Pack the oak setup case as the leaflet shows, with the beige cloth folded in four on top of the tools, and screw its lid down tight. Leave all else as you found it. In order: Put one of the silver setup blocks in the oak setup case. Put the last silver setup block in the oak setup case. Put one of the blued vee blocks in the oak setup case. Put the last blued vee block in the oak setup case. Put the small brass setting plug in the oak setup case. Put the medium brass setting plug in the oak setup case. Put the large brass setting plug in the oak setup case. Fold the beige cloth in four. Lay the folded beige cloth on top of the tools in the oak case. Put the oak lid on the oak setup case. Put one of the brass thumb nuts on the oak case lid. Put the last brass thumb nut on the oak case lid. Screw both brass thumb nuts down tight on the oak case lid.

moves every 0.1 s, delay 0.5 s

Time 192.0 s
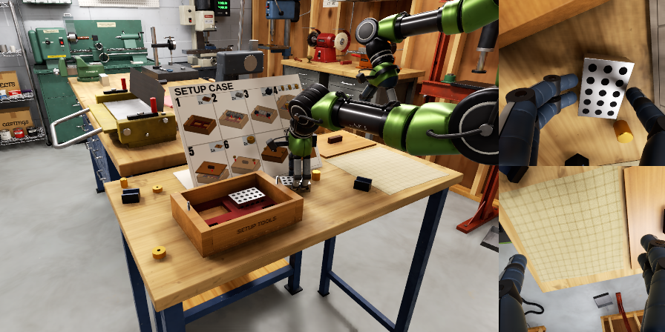C525 R597565483500600500464500593126t500425646i512574647m488574647e647482438 L533598438501600500490500600047t500556646i512492644m488492644e588531352

Lt500472499i500516490m500517490
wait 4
L501497500
hold
hold
L502489499
L502478498
L499463496501498501500
L494451492501495500500
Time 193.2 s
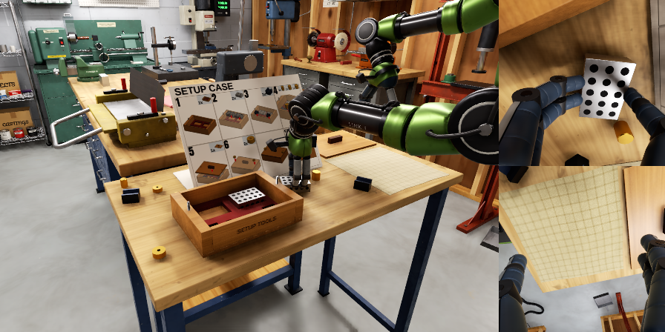C525 R597565483500600500464500593126t500425646i512574647m488574647e647482438 L533598438501600499490501600045t500556644i512495643m488495644e588531352

L484445484502492500500
L473446476502489500500
L461458468502487501500
L452471463501486501500
L446484459501487501500
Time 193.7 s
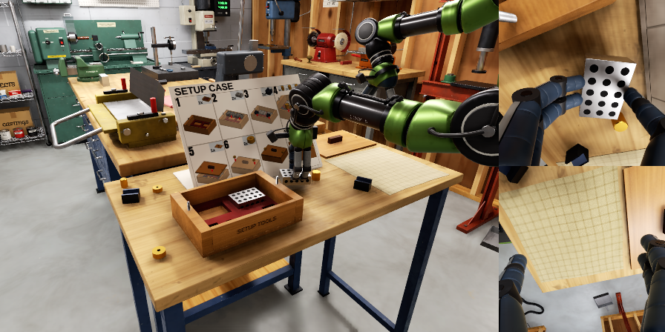C525 R597565483500600500464500593126t500425646i512574647m488574647e647482438 L533591437500600500489500599045t500556644i512495643m488495644e588531351

L444492457501487500500
L444498456502488501500
L445501457502488501500
L446507459502488502500
L449513462501488501500
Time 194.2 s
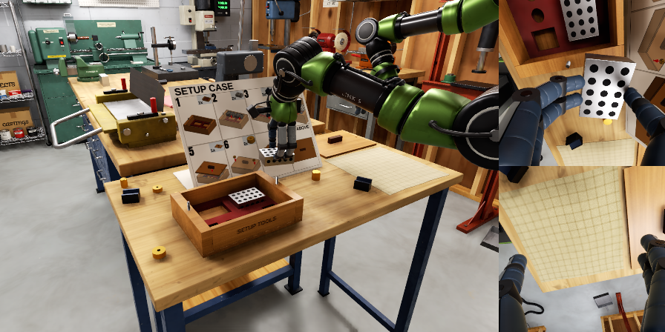C525 R597565483500600500464500593126t500425646i512574647m488574647e647482438 L515572424500600502470498595045t500556644i512495643m488495644e585531349

L460522470501490501500
L473528480501492501500
L488529489
L497523495
L502513499
